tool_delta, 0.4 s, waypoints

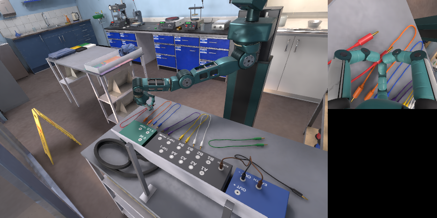R -161 649 901, 42 86 30, 88 -31 -36, 9, tips 0 -15 137, 8 5 134, -12 7 137. Base. Camera 1503, -7 60 79, 99 12 0

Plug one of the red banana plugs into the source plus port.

R508506483500500500491t500503498i500500500m504498497 B500500500
